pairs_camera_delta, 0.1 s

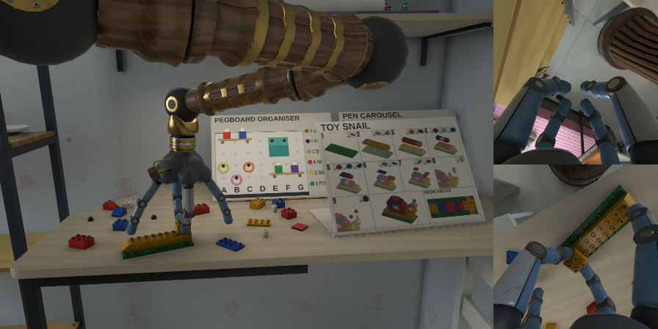R -154 141 850, -4 98 20, -38 -20 90, 25, tips 0 -22 177, 116 0 177, 0 23 177, -116 0 177. L -798 -77 759, 2 97 23, 99 2 -17, 30, tips 0 25 178, 25 0 178, 0 -25 178, -25 0 178. Camera 374, -2 -97 -23

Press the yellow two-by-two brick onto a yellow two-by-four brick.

R: position x=+1 y=-4 z=-1 rotation rx=+0.1 ry=+0.0 rz=+0.0 grip=-15 thumb thumb_x=+0 thumb_y=+20 thumb_z=-12 index index_x=+0 index_y=+0 index_z=+0 middle middle_x=+0 middle_y=-30 middle_z=-18 ring ring_x=+0 ring_y=+0 ring_z=+0 | L: position x=+0 y=+0 z=+0 grip=+1 index index_x=+0 index_y=+0 index_z=+0 middle middle_x=+0 middle_y=+0 middle_z=+0 ring ring_x=+0 ring_y=+0 ring_z=+0
